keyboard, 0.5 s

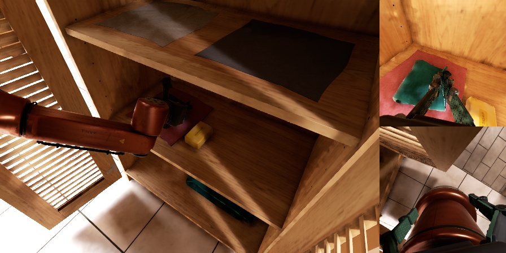R -57 530 -134, 0 100 0, 17 0 -99, 138. L -33 503 571, 26 59 77, 91 13 -40, 5. Camera 550, -1 73 69, 100 2 0

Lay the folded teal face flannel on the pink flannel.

L> a29 r29 w14 i1 l5 x5
